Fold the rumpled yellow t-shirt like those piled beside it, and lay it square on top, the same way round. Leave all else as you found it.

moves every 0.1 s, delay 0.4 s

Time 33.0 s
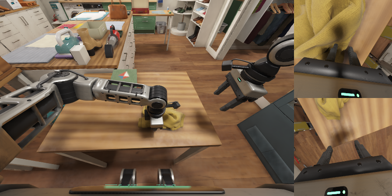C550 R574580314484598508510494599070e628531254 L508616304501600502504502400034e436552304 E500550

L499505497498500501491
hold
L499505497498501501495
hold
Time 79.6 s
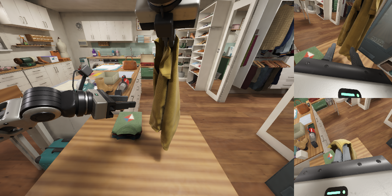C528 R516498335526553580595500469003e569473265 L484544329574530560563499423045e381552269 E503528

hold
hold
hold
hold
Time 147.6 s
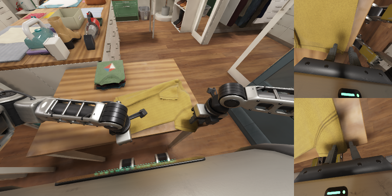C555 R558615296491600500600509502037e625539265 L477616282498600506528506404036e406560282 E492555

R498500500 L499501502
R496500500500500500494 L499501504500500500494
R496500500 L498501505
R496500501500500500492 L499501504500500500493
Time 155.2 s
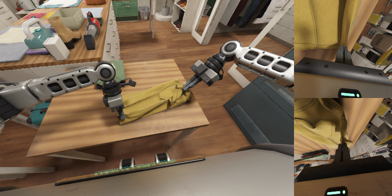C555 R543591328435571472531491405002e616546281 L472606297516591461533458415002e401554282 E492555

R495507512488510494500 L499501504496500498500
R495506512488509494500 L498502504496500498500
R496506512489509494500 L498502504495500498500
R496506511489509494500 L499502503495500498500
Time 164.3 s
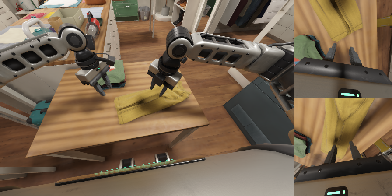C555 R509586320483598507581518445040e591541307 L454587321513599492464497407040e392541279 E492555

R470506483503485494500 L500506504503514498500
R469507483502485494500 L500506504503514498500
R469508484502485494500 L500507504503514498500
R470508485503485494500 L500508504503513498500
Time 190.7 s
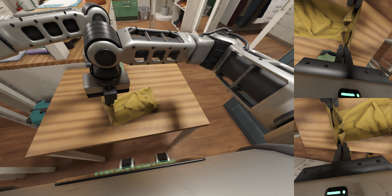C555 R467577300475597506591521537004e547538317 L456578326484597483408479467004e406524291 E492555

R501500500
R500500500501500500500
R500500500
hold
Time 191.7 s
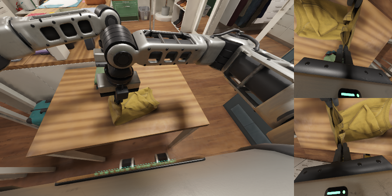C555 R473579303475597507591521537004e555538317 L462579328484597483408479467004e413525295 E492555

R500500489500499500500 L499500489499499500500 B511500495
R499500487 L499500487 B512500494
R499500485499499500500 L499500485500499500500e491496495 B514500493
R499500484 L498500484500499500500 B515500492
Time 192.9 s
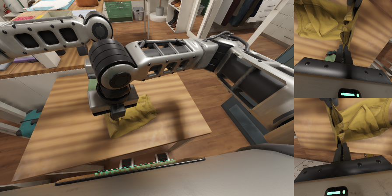C555 R472579287475597506589521540004e549539316 L460579313485597483409480463004e404525289 E492555

R499500494 L499500494 B505500497
R499500497 L498500497 B503500499
R499500498500499500500 L498499498500499500500
hold
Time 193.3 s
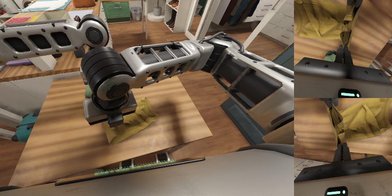C555 R471579282475597506589521542004e545539316 L459579307485597482410479461004e402525288 E492555

R499500500 L499500499
hold
hold
hold
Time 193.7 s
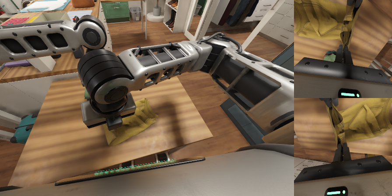C555 R471579281474597505588521543004e544540316 L459579306485597482411479460004e401525287 E492555

R503501501 L503501501
R506502503 L507503503500500501500
R510504505499500501500 L511504505
R514506506499500502500 L513505507500500502500
R516508507499500502500 L515507508500500502500
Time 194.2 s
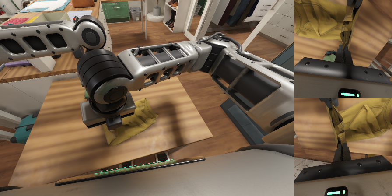C555 R471579281474597505588521543004e544540316 L458579306485597482411479460004e400525287 E492555

R518509508499500502500 L517509508500500502500
R518510509499500502500 L518510508499500502500
R517511508499499502500 L518511508499501503500
R517511508499499502500 L518511508
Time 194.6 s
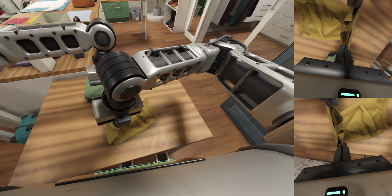C555 R476581283473596504588523542004e550541317 L463581308483597482411477460004e405526290 E492555

R517512508499500502500 L517511508500500502500
R516512508499500502500 L517512507499500503500
R516512508499500503500 L516513507499500504500
R515512507499500504500 L515514507499500504500
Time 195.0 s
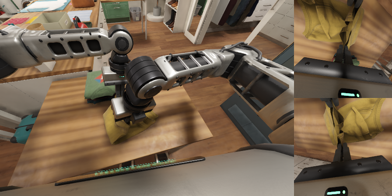C555 R483585287470595503586526543004e563545316 L471586312480596481412474461004e414528295 E492555

R515514506498500504500 L515514506499500503500
R514515507498500503500 L514515506499500503500
R514516506499500503500 L513515506499500503500
R513516506499500504500 L512515506499501504500
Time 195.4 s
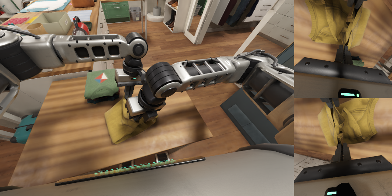C555 R490591290466594501585531542004e576548312 L478591315475595479413469461004e424531299 E492555

R513516506498499504500 L512516505499501504500
R512516505498499503500 L513517505499500503500e525506501
R511517504499500503500 L512518505499500503500
R510516504499500503500 L510516505500500503500
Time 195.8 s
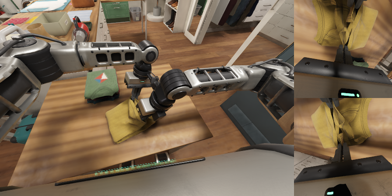C555 R496597293461592499583536542004e588551306 L484598318471593477415464462004e434535301 E492555

R508515504499500502500 L508514503500500503500
R506511503499500502500 L506510503500501502500
R504508502 L504507502
R502504500 L502504501500500501500
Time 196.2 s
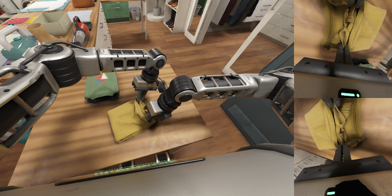C555 R501605295456590497581541541004e597553299 L490605320466591476417459464004e445538301 E492555

hold
hold
hold
R502500501500500501500 L502500501
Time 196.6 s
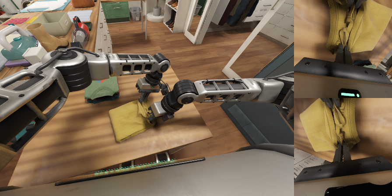C555 R504609296454589495580544541004e601554296 L492609321463590476417457464004e451541300 E492555

R503500502 L504500502499500501500
R504500503499500502500 L505500502499500502500
R505500503 L504501502
R505501503499500501500 L504501502500500501500
R504501503499500501500 L504500502500500502500
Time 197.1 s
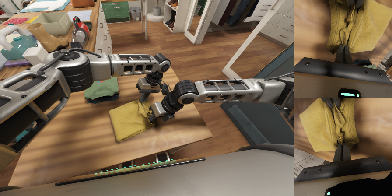C555 R504609297453588495580544541004e601554295 L492610322463590476418456464004e452541300 E492555

hold
L501500501
hold
hold
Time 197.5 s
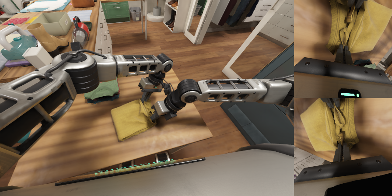C555 R506609298452587494579546540004e604553293 L494610323461588475419454464004e456542300 E492555

R501499500500500500504 L501499500499500500515
R502498500500500500509 L501499501499500500510
R502498501 L502498501
R502498501500500500507 L502498501500500500506
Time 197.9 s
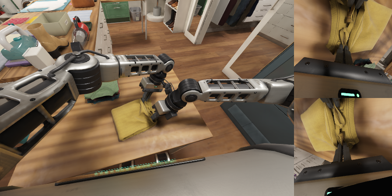C555 R507609298451587494579547540004e604553293 L495610323460588475419453464004e458542299 E492555

R501498501 L502498501
R501498501 L502498501
hold
hold
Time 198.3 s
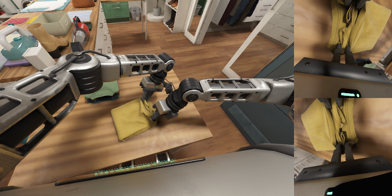C555 R507609298451587494579547540020e605552293 L495609323460588474419453465014e459542299 E492555

hold
hold
hold
R503498501501500499504 L503498501501500499504
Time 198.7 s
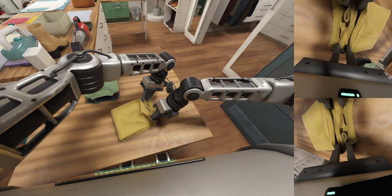C555 R508608299451587494579547540020e605552292 L496609324460588474419453465020e460542299 E492555

R506496502501500498503 L505496502501500498500
R509494504501500497500e505491500 L508494503501500497500
R510492504502500496507e503490501 L509492504502500496507
R507488503503500494500e499491505 L507489503503500494500
R504486502503501493510 L504486502504500492509
R501485501504501492500 L501484501504499491500
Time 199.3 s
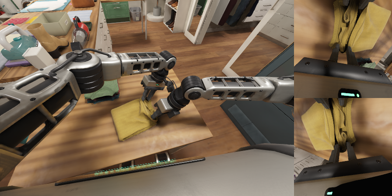C555 R509607299453588495580545541023e606551292 L497607324462589475418455464024e460541299 E492555

R501485500504501491507 L500484500504499491507
R499486499503501492500 L499485499503500492500
R497487499503500493503 L498487499502500493503
R497489499502500494500 L497489499502500495500
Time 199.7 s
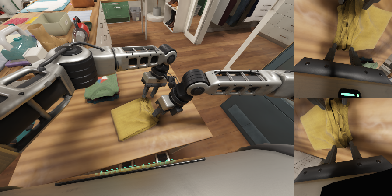C555 R512602301461592499584536542040e606547294 L500602325471593480414465462040e457538300 E492555

R498492500502500496500 L497492499502500497500
R499496500501500498500 L499496499
hold
hold
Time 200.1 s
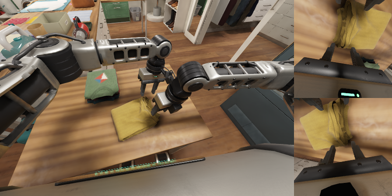C555 R512596300472596504587523543050e600545300 L499596325482597484411477460050e446535302 E492555

R499502498500501500505 L499502501500498499503
R498504497499503500500 L497504502500496499508
R497507497499504500500 L495507503500495499500e495500500
R497509497499506499505 L495510504500493499508
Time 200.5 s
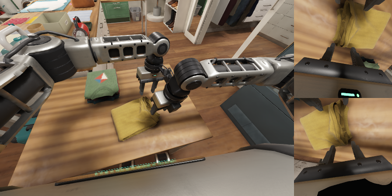C555 R511594300475597506588521543050e597544303 L499595325484598486411479460050e443534302 E492555

R497512495499507499500 L494512505500491499500
R497514495499508499504 L494514504500490499507
R497514496498508499500 L495514503501490498500
R497514497498508499504 L496515503501490498506
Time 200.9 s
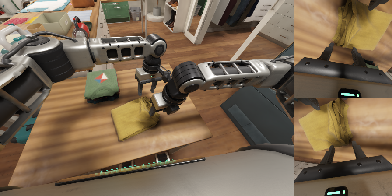C555 R510596299475597506590521538060e596545303 L498597326486598485413480455066e442534302 E492555

R499515498499508498500 L498515502500491498500
R500515499499507499500 L499514501500492499500
R500514500499504500500e498504499 L500514501500495499500
R500514500 L500514501500498500500
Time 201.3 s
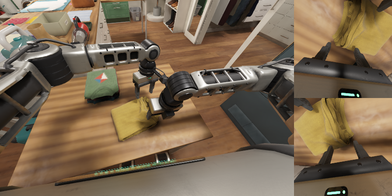C555 R509602297478597506594520527068e593549304 L495603327491598483420483442079e439538301 E492555

R500513501 L500513500
R500512500 L500511500
R500509500 L500509500
R500506500 L500507500
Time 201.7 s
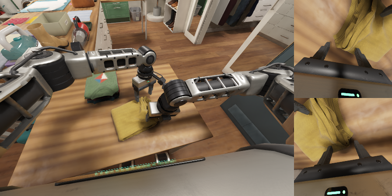C555 R509608297480598507596519518068e591553303 L495609328494598482426484434079e438542300 E492555

hold
hold
hold
hold
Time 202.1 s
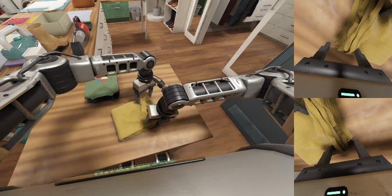C555 R509613297480598506596519519068e591555302 L495613328494598482426483434079e439544300 E492555

hold
R499500500500500500496 L499501499500500500495
R498501500500500501492 L499501498500500501489
R498501500 L498501498499500501500
R499501500500500501496 L498501498499500501484
R498500499500500501500 L498501497499500501500
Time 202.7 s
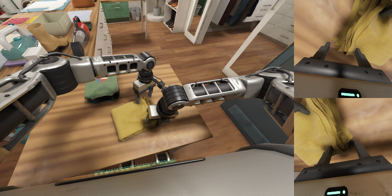C555 R509613297479598507596519519068e591555302 L495614328494598483426484434079e439545300 E492555

R498500499500500502495 L498501497499500501494
R497500499500500502500 L497500497498500502500
R497500500499500502495 L497500497498500502492
R497500500499500503500 L497500498498500502500
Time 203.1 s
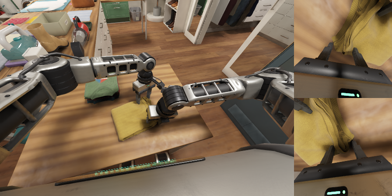C555 R508614297478597507596520519056e591555302 L494614327492598482427482434063e439545300 E492555

R498500499500500503495 L498500498498500502496
R497500499500500503500 L498500498498500502500
R497500500499500503496 L498500498498500502495
R497500500499499503500 L498500498498501503500
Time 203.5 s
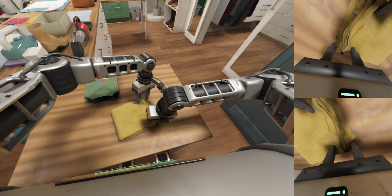C555 R507614297475597506595524518046e592556302 L493614326490597479427479435049e439545300 E492555

R498500499500499503496 L498500498498501503495
R498500500500500503500 L498500498497500503500
R497500500499500503497 L499500498497500502497
R498500500499500503500 L499500498498500502500
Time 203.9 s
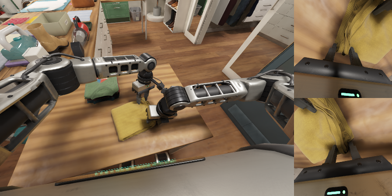C555 R506614296471595505594528518037e593556301 L492614325487596476428474436040e440545300 E492555

R499500500500500503497 L498500499498500503497
R499500499500500503500 L498500499498500503500
R499500499499500503500 L499500499498500502497
R498500500499500503500 L499500499498500502500
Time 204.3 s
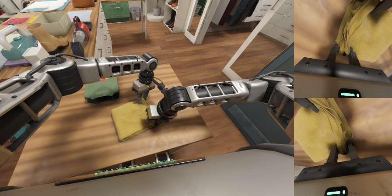C555 R504614296466594504593532519030e595556299 L491614324483595473428469437032e443545300 E492555

R499500501500500503497 L499500499497500503497
R499500500500500503500 L499500499497500503500
R499500500499500503497 L499500499498500502500
R499500500499500503500 L498500499498500502500
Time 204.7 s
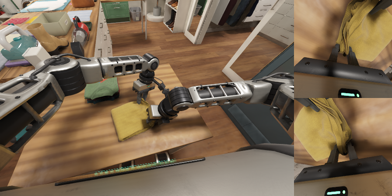C555 R504614296462592503591537518027e596557298 L491614324479593470430465438026e445545300 E492555

R499500500500500503493 L498500499498501503490
R498500499 L499499498499501502490
R498499499500499501494 L498499498499500501495
R497498499 L497499498
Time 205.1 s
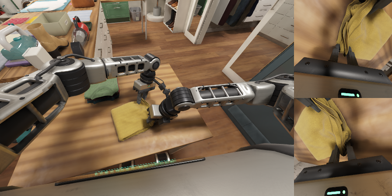C555 R504614296458591503589541518021e598557297 L490614323476591466431460440023e448546300 E492555

R497499500500500501495 L498499498500500500495
R497500500500500501495 L498499499500500500495
hold
hold
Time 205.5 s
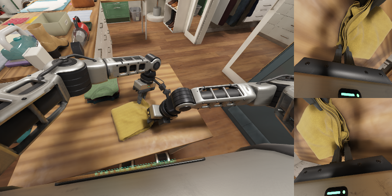C555 R503613296455590502588543519009e599557296 L489614323473590465432457441010e449546300 E492555

hold
R499498499500500499500 L499498499
R499494499 L499495499500501499500
R498491499501499498500 L498491499501501498500e491492502
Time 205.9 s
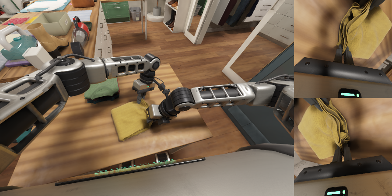C555 R502613296455589502588544519007e599557296 L489613322474590465432457441007e448546300 E492555

R499488499502498497500 L498487499501502497500e488490502
R498484498503498497500 L497484500501502496500e486489502
R498482498503498497500 L497483500501502496500
R497484499502498497500 L498484499501502496500
R498487499502499497500 L499487499500502496500
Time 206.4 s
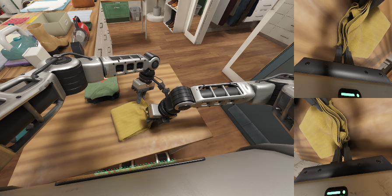C555 R502611296457590503588542520007e597556297 L488611322475590465431458441007e445544300 E492555

R498490499502499498500 L499490500500501497500
R499493500501499498500 L500493499
hold
R500499500
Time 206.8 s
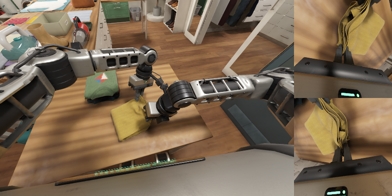C555 R501604295461592505590537524007e594554301 L487604321479592468426464443007e439540301 E492555

hold
hold
L500500500500501499500
R499499499 L499499499
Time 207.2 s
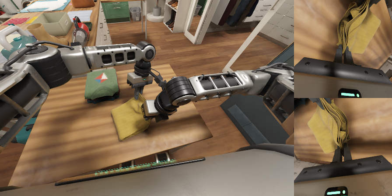C555 R500601295463593506591534526007e591553303 L487601321481593468425466443007e437539301 E492555

R497495498501499499500 L497495498
R494489497e488493509 L494490497501501498500
R491484495501499497500 L491484497501501497500
R488480493502499496500 L489479496501501496500
R486475492502499496500 L486475495501502495500
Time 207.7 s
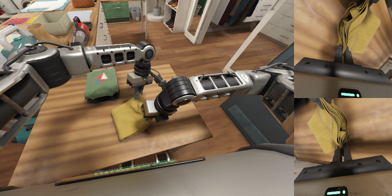C555 R500601294463593506591534526007e591553303 L487601321482593468424466444007e437539301 E492555

R485473492502498495500 L484473495502502495500
R485473494503497495500 L484472495502501495500e473485493
R485472496503497495500 L484471495502501494500e473483492
R485471497504495495500 L484470495502500494500
